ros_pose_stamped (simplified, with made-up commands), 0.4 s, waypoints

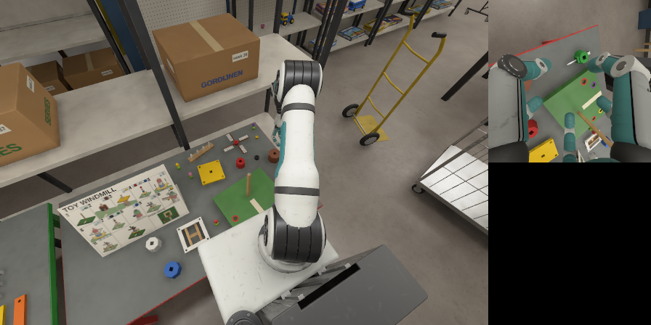R 477 -340 239, -51 -3 -86, -33 93 16, 88, tips 0 -52 147, 49 -16 146, 30 42 146, -30 42 146, -49 -16 146. Base. Camera 7 151 1017, 49 -25 -83, -46 -89 0
pose: {position: {x: 0.4766, y: -0.3401, z: 0.2387}, orientation: {x: 0.181, y: -0.947, z: -0.034, w: 0.263}}
gripper: {position: 0.0878}
thumb: {thumb_x: 0.0000, thumb_y: -0.0520, thumb_z: 0.1470}
index: {index_x: 0.0491, index_y: -0.0160, index_z: 0.1464}
middle: {middle_x: 0.0304, middle_y: 0.0420, middle_z: 0.1464}
ring: {ring_x: -0.0304, ring_y: 0.0420, ring_z: 0.1464}
little: {little_x: -0.0494, little_y: -0.0162, little_z: 0.1464}
base: {forward: 0.0000, left: 0.0000, turn_left: 0.000}

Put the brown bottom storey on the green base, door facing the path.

pose: {position: {x: 0.4757, y: -0.3398, z: 0.2391}, orientation: {x: 0.181, y: -0.947, z: -0.034, w: 0.263}}
gripper: {position: 0.0884}
thumb: {thumb_x: 0.0000, thumb_y: -0.0522, thumb_z: 0.1470}
index: {index_x: 0.0497, index_y: -0.0157, index_z: 0.1464}
middle: {middle_x: 0.0306, middle_y: 0.0423, middle_z: 0.1464}
ring: {ring_x: -0.0306, ring_y: 0.0423, ring_z: 0.1464}
little: {little_x: -0.0498, little_y: -0.0164, little_z: 0.1464}
base: {forward: 0.0561, left: -0.0029, turn_left: 0.032}
